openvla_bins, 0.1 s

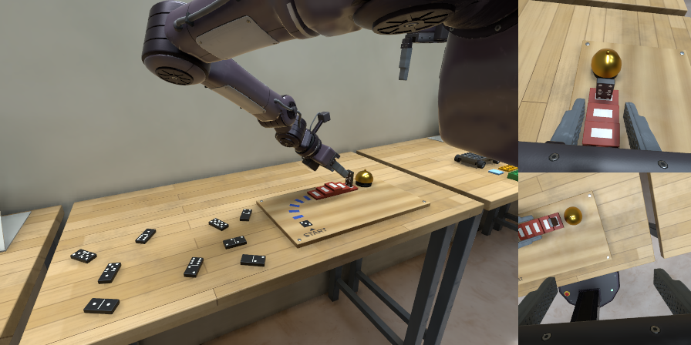R 420 -250 697, 3 93 38, 98 -11 19, 110. L 228 -7 796, 71 47 52, 41 33 -85, 44. Base. Camera 379, -2 -93 -38

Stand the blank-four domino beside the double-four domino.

128 128 128 128 128 128 255 119 127 123 119 125 130 101 128 128 128
